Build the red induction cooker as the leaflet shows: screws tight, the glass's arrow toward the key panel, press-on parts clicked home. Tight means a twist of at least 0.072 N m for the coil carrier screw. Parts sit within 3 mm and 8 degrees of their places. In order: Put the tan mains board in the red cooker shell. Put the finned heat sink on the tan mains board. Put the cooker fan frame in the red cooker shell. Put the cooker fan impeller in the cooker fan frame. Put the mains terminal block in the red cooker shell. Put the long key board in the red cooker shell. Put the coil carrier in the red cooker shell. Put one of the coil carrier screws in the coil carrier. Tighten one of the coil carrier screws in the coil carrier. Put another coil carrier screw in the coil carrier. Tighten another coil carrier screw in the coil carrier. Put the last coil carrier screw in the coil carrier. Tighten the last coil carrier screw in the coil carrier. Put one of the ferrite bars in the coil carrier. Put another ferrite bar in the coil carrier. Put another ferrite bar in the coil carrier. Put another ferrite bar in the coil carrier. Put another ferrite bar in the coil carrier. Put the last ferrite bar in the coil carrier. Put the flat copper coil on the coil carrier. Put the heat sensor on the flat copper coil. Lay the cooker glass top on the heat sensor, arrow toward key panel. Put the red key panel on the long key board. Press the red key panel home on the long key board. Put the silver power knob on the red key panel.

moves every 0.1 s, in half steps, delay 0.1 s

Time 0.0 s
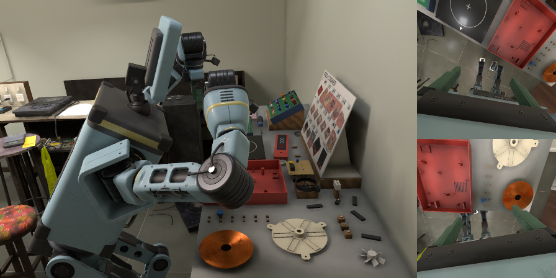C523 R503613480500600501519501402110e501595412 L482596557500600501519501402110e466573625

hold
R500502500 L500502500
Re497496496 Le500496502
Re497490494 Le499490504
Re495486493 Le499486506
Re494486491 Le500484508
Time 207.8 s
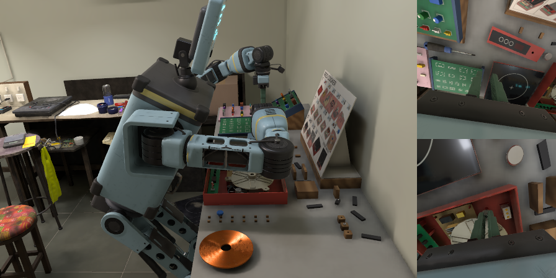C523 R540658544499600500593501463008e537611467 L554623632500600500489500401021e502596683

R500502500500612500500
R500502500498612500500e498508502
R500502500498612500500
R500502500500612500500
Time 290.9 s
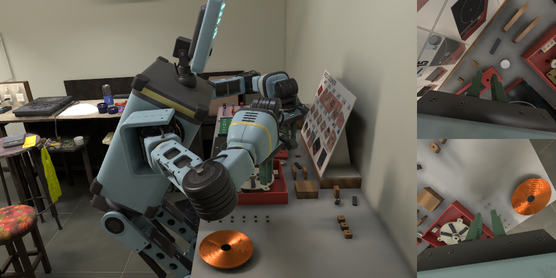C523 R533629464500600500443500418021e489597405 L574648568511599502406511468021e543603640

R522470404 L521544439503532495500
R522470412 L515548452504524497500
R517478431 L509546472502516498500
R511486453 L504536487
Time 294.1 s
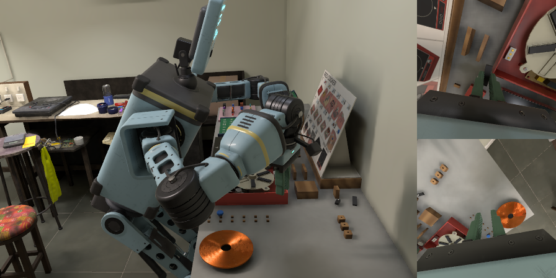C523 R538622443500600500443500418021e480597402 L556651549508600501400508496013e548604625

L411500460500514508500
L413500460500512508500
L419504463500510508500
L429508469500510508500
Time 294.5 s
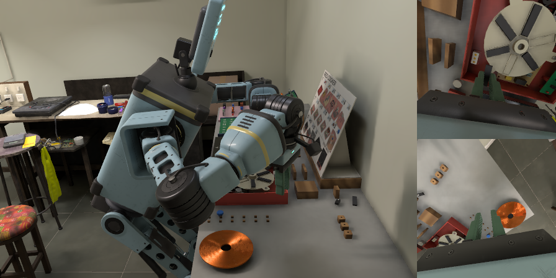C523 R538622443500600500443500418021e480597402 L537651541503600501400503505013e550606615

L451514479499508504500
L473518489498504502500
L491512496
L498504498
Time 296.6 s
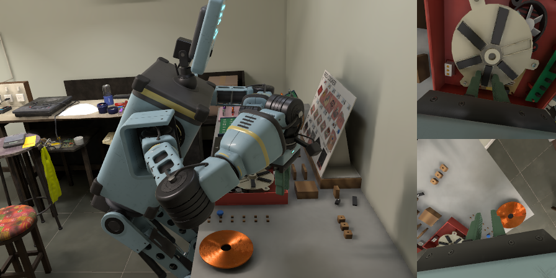C523 R538622443500600500443500418021e479597402 L528658536501600501400501509021e550609610

hold
hold
R514506510500500500539 L500484500
R530512521500498498500 L502466508500498500500
R552522535499494496500e548496517 L509458535500492500500
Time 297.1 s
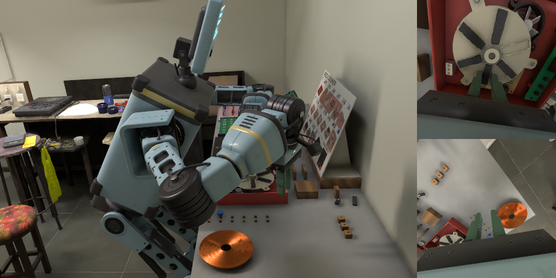C523 R541624445501600500443500418035e483597403 L528655537501600501400501509021e550608611

R566528548497492494500 L518458564500484500500
R578532556497492494500 L525462585500480500500
R583534559497492493500 L526466595500478502500
R585536559497492493500 L525470597500476502500
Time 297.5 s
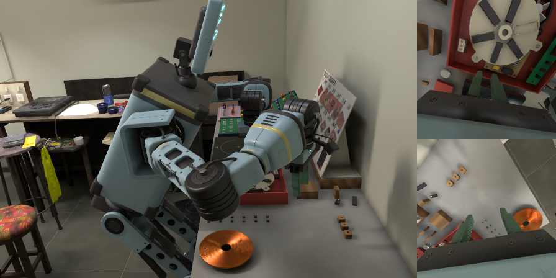C523 R557630456505600498448501415060e498598410 L533646553501600501400501495021e548604628

R583536559497490493500 L525470597500476500500e463480605
R583534559497490493500 L527470599500478500500
R585534559497492493500e566506557 L528470601500478500500
R585534559497492493500e563506561 L525472599502476500500
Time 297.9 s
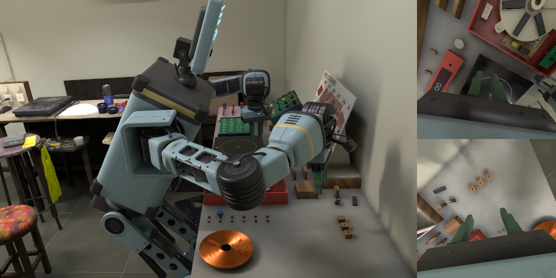C523 R574638469509600496454500411060e513600421 L539640575501600500402501478021e538601651

R584534557496490491500e559508564 L527470599502476500500
R584534557496490491500e556510569 L527470599500476500500
R582536557497492493500e553510573 L525472599500478502500
R580534556497492493500 L527470599500478500500
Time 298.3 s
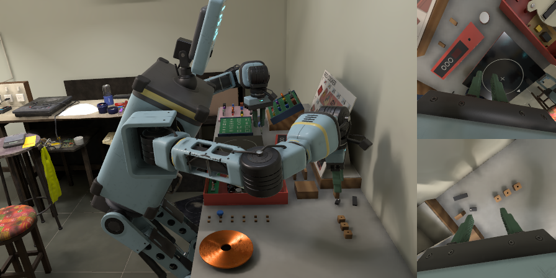C523 R592645482514599494460500408060e526602436 L544633596500600500408500461021e524599668

R573540549497492493500 L527472599502476500500
R563546543499494494500 L527470599502476500500
R552550535499494494500 L527470599500478500500
R532546520 L524472593500478500500
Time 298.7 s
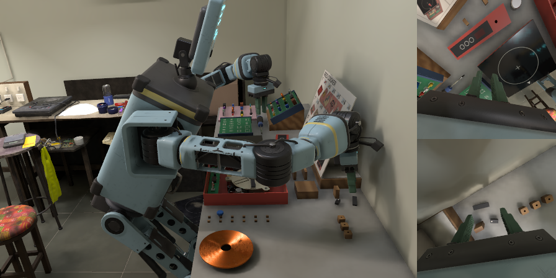C523 R606655491518598493464500407060e533606451 L550627617500600500416500446021e510598679

R514538508 L523476585502480500500
R504520501 L516480564502484500500
L512486540500490500500
R500500500 L506494521
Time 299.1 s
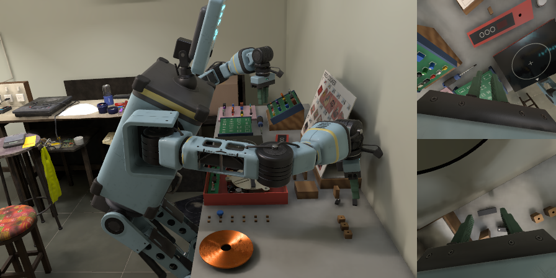C523 R608660492519598493465500406060e534608453 L554623631500600500423500436021e503598682

hold
hold
hold
hold
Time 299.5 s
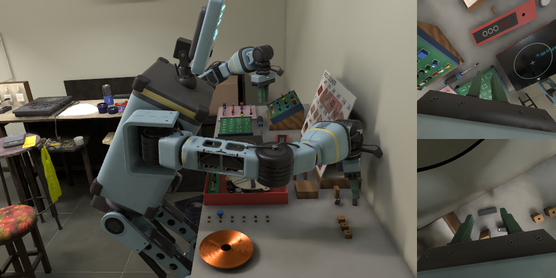C523 R608660492519598493465500406060e533608453 L554623632500600500423500436021e503598682

R500518500
R498534500
R498540498498500500500
R498534500
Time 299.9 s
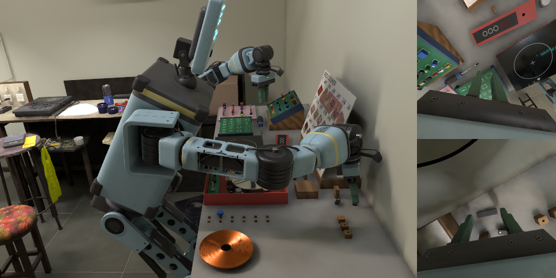C523 R608665492519598492465500406060e533611453 L554623632500600500423500436021e503598682

R500520500e500504502
R500506500e500498500
Re500500500
R500502500500500500460
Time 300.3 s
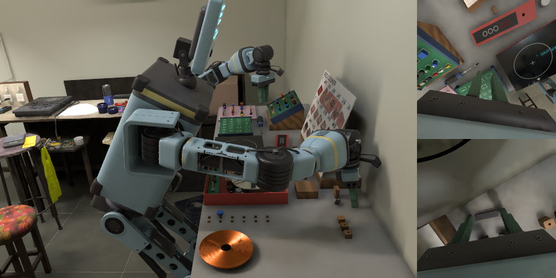C523 R608668492519598492465499406060e533612453 L554623632500600500423500436021e503598682

R500502500500500500460
R500502500500500500460
R500502500500500500490
R500502500500500500490
R500502498500500500490
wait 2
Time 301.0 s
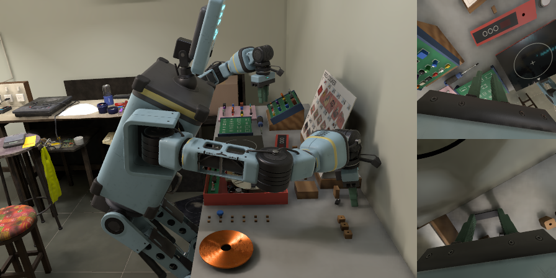C523 R608668492520598493465500406049e533612453 L554623632500600500423500436021e503598682

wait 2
R493490493500490500500
R483478485500478502500
R475470476500466502500
R466472472501456504500
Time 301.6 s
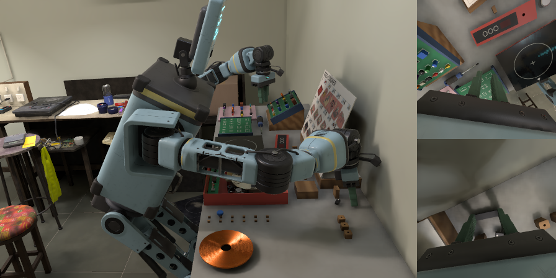C523 R605665490520598495475500403049e531611447 L554623632500600500423500436021e503598682

R459482465500446502500e467488435
R454494460500440502500e458492429
R453500458500438500500e457496433 Le498494500
R458504463502444500500
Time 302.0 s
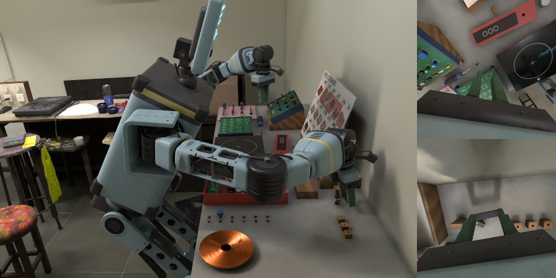C523 R596662482520598503516499401049e523609433 L554623632500600500423500436021e503597682

R471512475502460500500
R483524487500478500500
R493526495500490500500
R498524498500498500514
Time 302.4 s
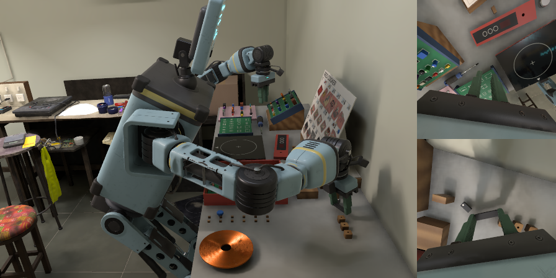C523 R591665478519598508541500409049e518611427 L554623632500600500423500436021e503597682

R500516498500500500511
hold
hold
R500498500
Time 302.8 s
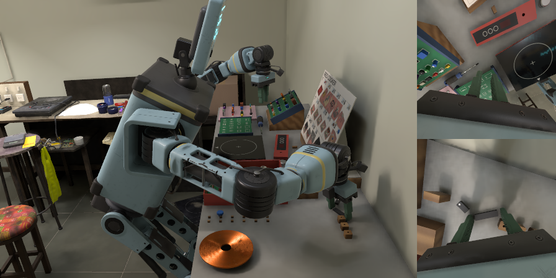C523 R591668477519598508542500409060e518612427 L554623632500600500423500436021e503597682

R500484500
R500470500
R500464500
R500468500
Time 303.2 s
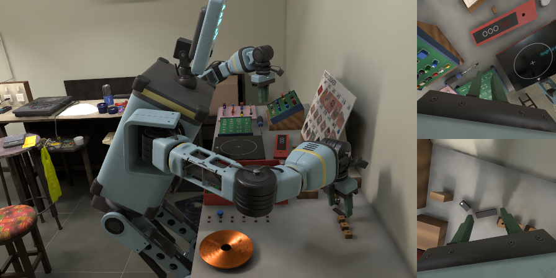C523 R590663477519598508541500409060e518610427 L554623632500600500423500436021e503597682

R500480502
hold
hold
hold
R502500500500510502462
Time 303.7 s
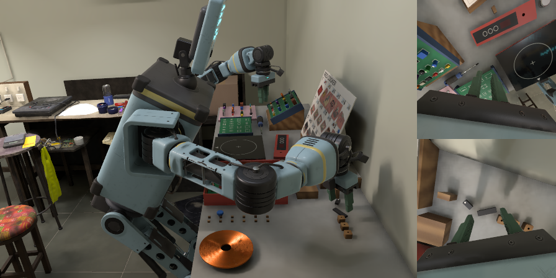C523 R590660478519598508541500409060e518609427 L554623632500600500423500436021e503597682

R502500500503522506500
R500500500505538507500
R500500498506552509500
R500500500504558511500e511494512
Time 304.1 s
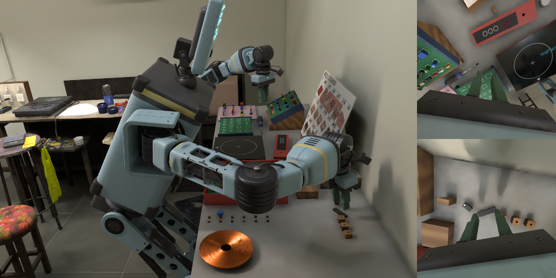C523 R591660477517598507521504402022e519610428 L554623632500600500423500436021e503597682

R500500502504562511500
R500498500504564511500
R500500498504564511500
R500500500502564510500
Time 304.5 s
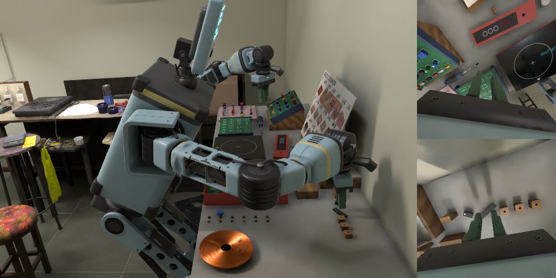C523 R591660477510599505475507403022e522609431 L554623632500600500423500436021e503597682

R500500500502564510500e511496514
R500500500500566508500
R500498500500564508500
R500500500500560508500
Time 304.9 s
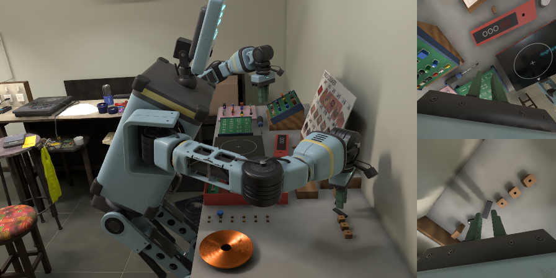C523 R591660477505600501432504427022e524609434 L554623632500600500423500436021e503597682

R500500500499556506500
R500500500497542505500
R500500500498528502500e505492505
R500498500500514502500
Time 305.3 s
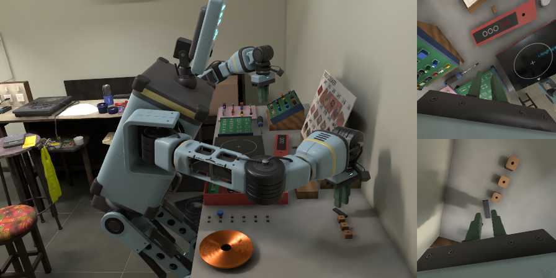C523 R591660477500600500411500455022e525609436 L554623632500600500423500436021e503597682

hold
R500500500
hold
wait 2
R500516500
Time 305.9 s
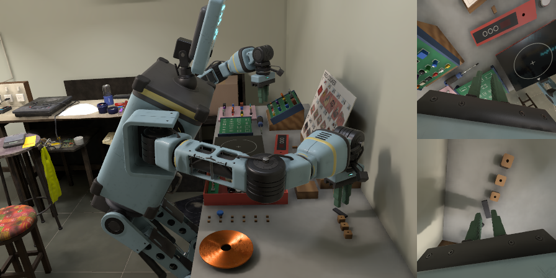C523 R591660477500600500409500459022e525608436 L554623632500600500423500436021e503597682

R500534502
R498540500
R500534500
R500520500
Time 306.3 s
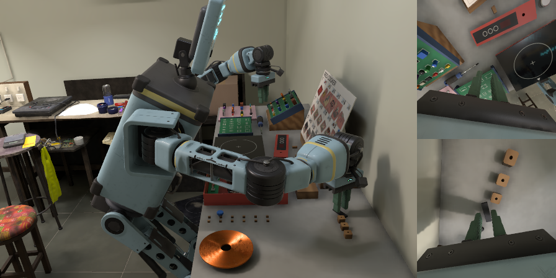C523 R591666478500600500409500459022e525612437 L554623632500600500423500436021e503597682

hold
hold
R500500500500500498478
hold
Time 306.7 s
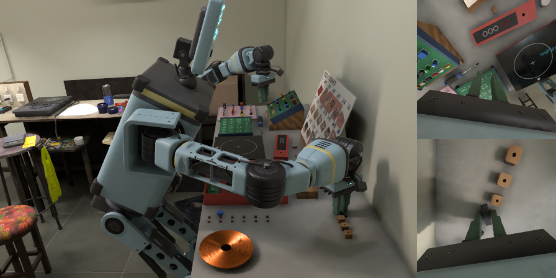C523 R591668478500600500409500459022e525613437 L554623632500600500423500436021e503597682

hold
hold
hold
hold
R500484500
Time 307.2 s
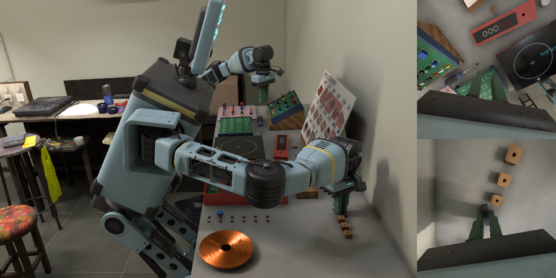C523 R591668478501600500409500459013e525613437 L554623632500600500423500436021e503597682

R500464500
R494442503500498500500
R485432509498492502500
R463438521500478502500
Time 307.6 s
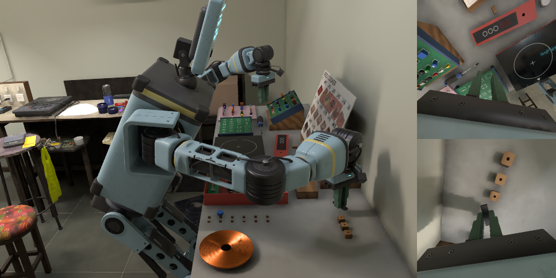C523 R589657478500600500410500456013e525608436 L554623632500600500423500436021e503597682

R440456536500462502500e488478480
R423476543500452500500e483486475
R414492549500448500500e486498480
R410500552500446502500e486504482
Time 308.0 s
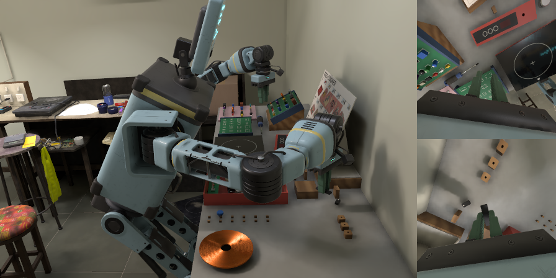C523 R574651487501600499429500430013e522605431 L554623632500600500423500436021e502597682

R410502552501446504500e492504489
R412500552500446502500e495506493
R410502552500444502500e500504500
R410500552500446502500e505502505
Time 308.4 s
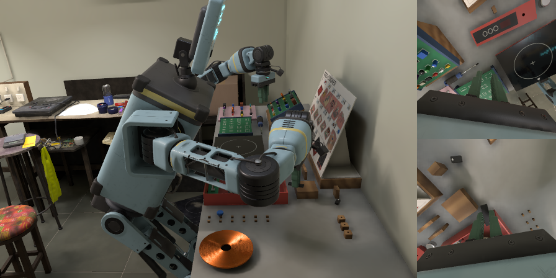C523 R555651498501600499463500407013e521606430 L554623632500600500423500436021e503597682

R410502552500446502500e511502514
R412502552500446502500
R412500552502446502500
R414500549502446502500
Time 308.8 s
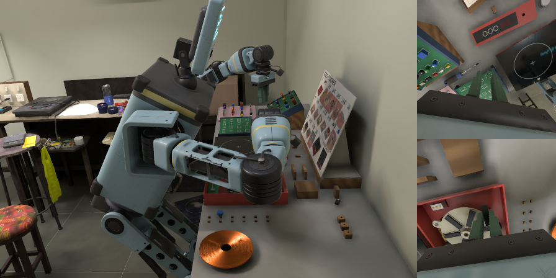C523 R536651509501600500502500400013e524607434 L554623632500600500423500436021e503597682

R416500549500448502500
R421502546500452502500
R430506540500458502500
R456516525500472500500
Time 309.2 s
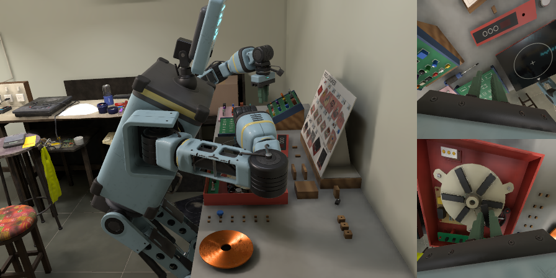C523 R519652519500600500537500407013e529608443 L554623632500600500423500436021e503597682

R481522510500488500500
R496516501
R500504500
hold
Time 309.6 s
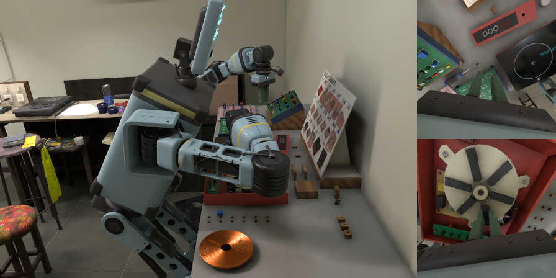C523 R517655520500600500542500409013e530610445 L554623632500600500423500436021e503597682

R500500502500500500500
hold
hold
R500506498e498496492
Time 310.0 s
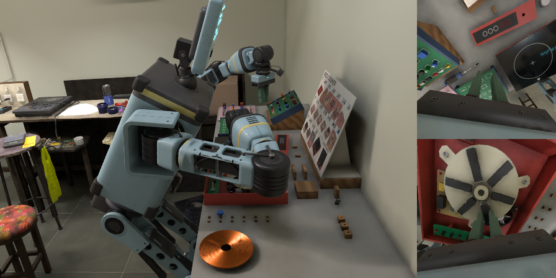C523 R517655520500600500543500409013e530610445 L554623632500600500423500436021e503597682

R500512498502500500500
R500512500
R502512502
R504510501
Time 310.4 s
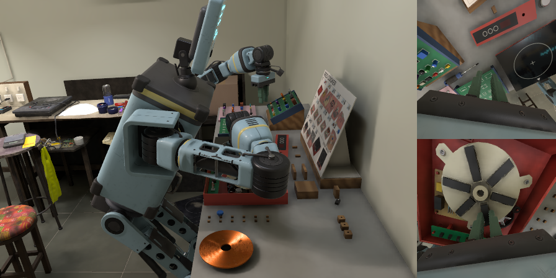C523 R517657520500600501542501409013e529611444 L554623632500600500423500436021e503597682

R504508501
R502506502
hold
hold
R502504502
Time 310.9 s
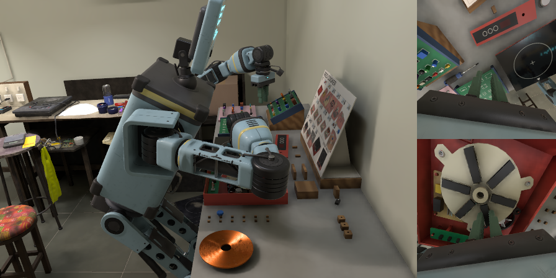C523 R517658520500600501542500409013e529611444 L554623632500600500423500436021e503597682

R502502502500500500514
R502500500500500500508
hold
R500500500
hold
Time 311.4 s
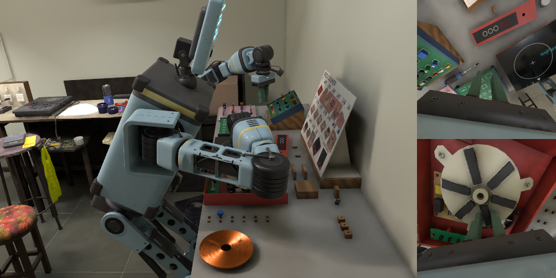C523 R518658520500600501542500409021e529611444 L554623632500600500423500436021e503597682

hold
hold
R500482498
R502466489500502500500
R513464461500510500500
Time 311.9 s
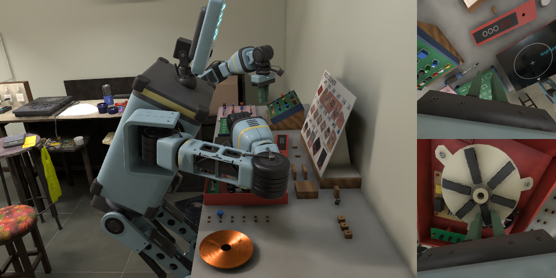C523 R517655520500600501542501409021e529609443 L554623632500600500423500436021e503597682

R523472428500516500500
R530478404500520500500
R531484398500522502500
R530488403500522502500
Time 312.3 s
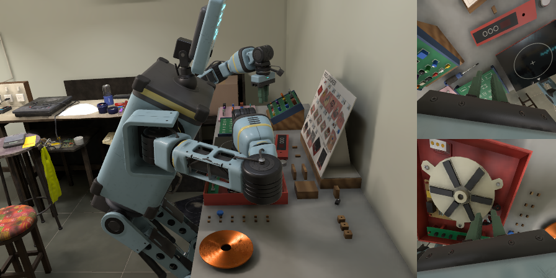C523 R523650504500600501531501405021e516606425 L554623632500600500423500436021e503597682

R530492411498518500500
R523494430498514500500
R516496454498510500500
R508498476
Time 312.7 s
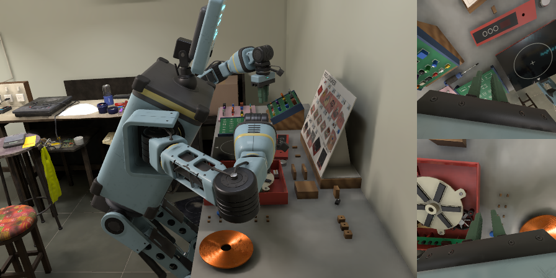C523 R528648487500600501519501402021e504606414 L554623632500600500423500436021e503597682

R503500493500502498500
R500500500
hold
B499500500
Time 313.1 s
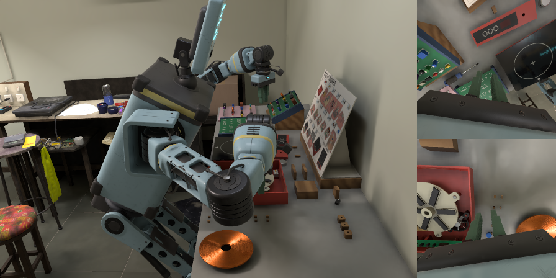C523 R528648485500600501517501402021e503606413 L554623632500600500423500436021e503597682

B491499500
B477499500
B462499499
B450499499
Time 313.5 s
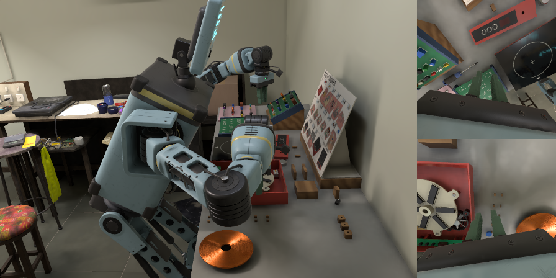C523 R523648485500600501517501402021e494606413 L549623632500600500423500436021e494597683

B444498499
B444498499
B450498499
B461498500
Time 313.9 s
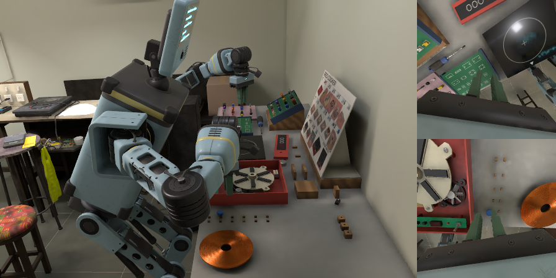C523 R498648486501600501517501401021e470606415 L525622633500600500423500437021e471597684

B475499500
B490500500
hold
hold
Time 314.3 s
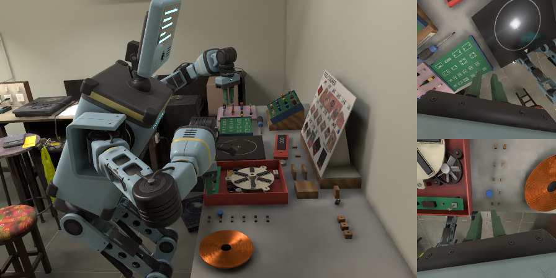C523 R489648487501600501517501401021e463606415 L515622634501600500423500437021e464597685

hold
hold
hold
hold
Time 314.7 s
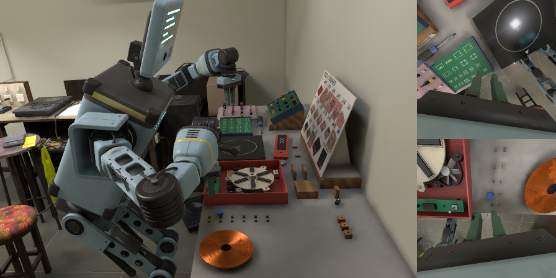C523 R490648487500600501517501401021e464606415 L516623634500600500423500437021e465597684

R502500498500500500540
R505502483500504500540
R512504465500508500540
R521508441500514500539
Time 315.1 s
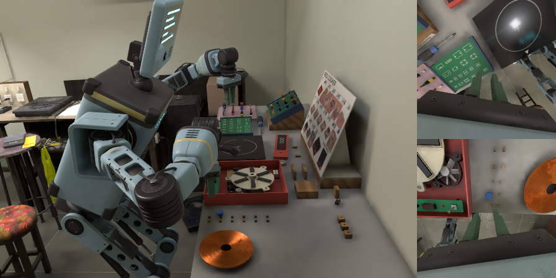C523 R490648485500600501515501401043e461606413 L516623634500600500423500437021e465597684

R527510419500518500500
R529512409500520500500
R529512409500520500500
R528516413498518500500
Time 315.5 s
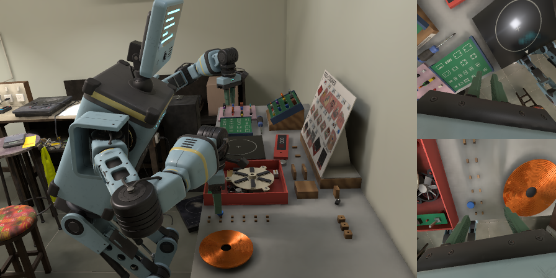C523 R496650467500600501502501400075e447606406 L516623634500600500423500437021e464597684

R526522424498516500500
R518528448498512500500
R509526474
R502516491500502498500
